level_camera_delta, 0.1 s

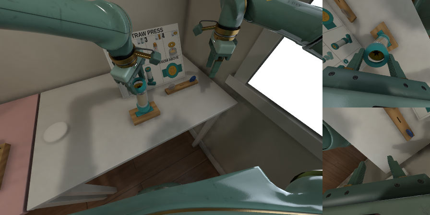R 198 287 398, 0 100 0, 7 0 100, 56. L -86 298 322, 8 97 23, -38 25 -89, 58. Base. Camera 510, 0 81 59, 100 0 0

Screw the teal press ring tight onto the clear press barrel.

R500500500 L501503503500500500489 B500500500
